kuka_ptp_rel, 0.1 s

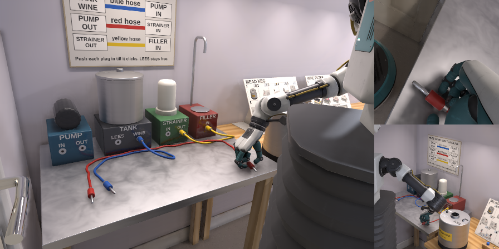R joints -38 56 116 67 -48 -31, 212 -346 -1, -23 -1 -97, 69 70 -17, 20, tips 16 22 106, 17 71 107, 7 43 74, -10 40 66, -22 39 59. Torso joints 430. Base. Camera 188 446 433, 30 -88 -35, -94 -34 6

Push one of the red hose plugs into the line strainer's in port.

GRIP(20.4)
